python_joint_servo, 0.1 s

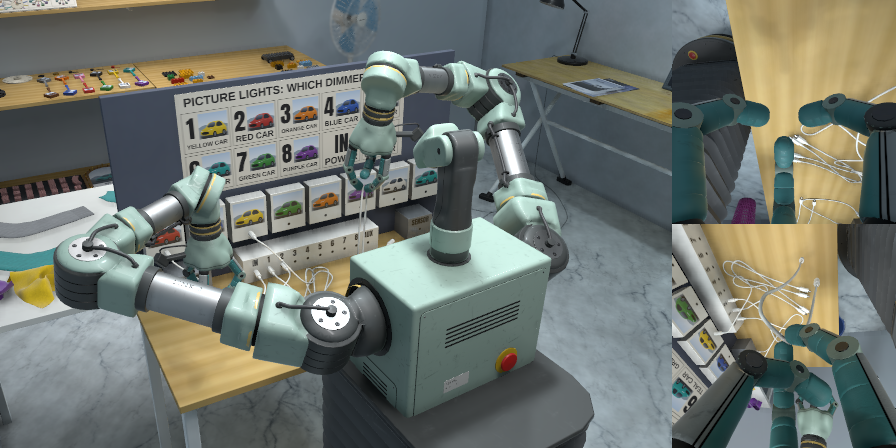R joints 125 25 -76 111 -107 127 93, 374 -68 357, 22 3 -98, -68 72 -13, 16, tips 0 29 101, 9 4 147, -9 5 147. L joints 113 56 -99 121 -111 112 53, 406 265 167, 0 0 -100, 91 42 0, 28, tips 0 22 132, 19 -11 133, -19 -11 132. Torso joints 280. Base. Camera -667 623 924, 76 -45 -47, -51 -86 0
right.servo_j([2.190, 0.433, -1.334, 1.932, -1.863, 2.213, 1.623])
right.gripper.move(0.016)
right.move_thumb(0.000, 0.029, 0.101)
right.move_index(0.009, 0.004, 0.147)
right.move_middle(-0.009, 0.005, 0.147)
left.servo_j([1.968, 0.970, -1.736, 2.107, -1.936, 1.951, 0.921])
left.gripper.move(0.028)
left.move_thumb(0.000, 0.022, 0.132)
left.move_index(0.019, -0.011, 0.133)
left.move_middle(-0.019, -0.011, 0.132)
torso.move(0.280)
base.move(0.000, 0.000, 0.000)

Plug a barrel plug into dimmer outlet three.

right.servo_j([2.188, 0.425, -1.325, 1.943, -1.860, 2.213, 1.644])
right.gripper.move(0.013)
right.move_thumb(0.000, 0.029, 0.102)
right.move_index(0.007, 0.004, 0.146)
right.move_middle(-0.007, 0.004, 0.146)
